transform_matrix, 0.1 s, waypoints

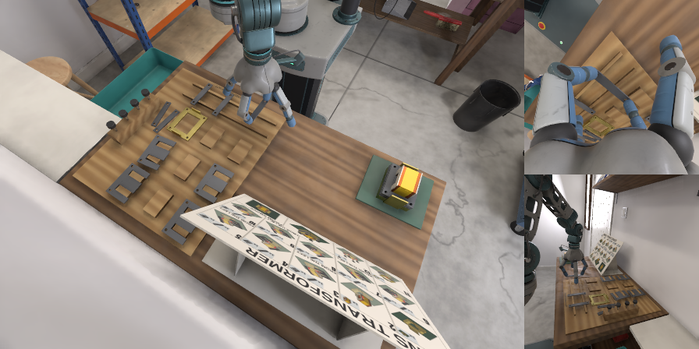R 375 98 85, 0 0 -100, 100 0 0, 72, tips 0 -45 158, 103 0 153, 0 46 158, -102 0 154. Base. Camera 758 335 617, -37 -21 -91, -51 86 1
matrix: 0.000 1.000 0.004 0.375 1.000 0.000 -0.001 0.098 -0.001 0.004 -1.000 0.085; gripper: 0.072; thumb: 0.000 -0.045 0.158; index: 0.103 0.000 0.153; middle: 0.000 0.046 0.158; ring: -0.102 0.000 0.154
base: 0.000 0.000 0.000

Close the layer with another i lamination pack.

matrix: 0.007 1.000 0.000 0.366 1.000 -0.007 -0.002 0.267 -0.002 0.000 -1.000 0.105; gripper: 0.057; thumb: 0.000 -0.028 0.153; index: 0.098 0.000 0.155; middle: 0.000 0.022 0.150; ring: -0.098 0.000 0.155
base: 0.000 0.000 0.001
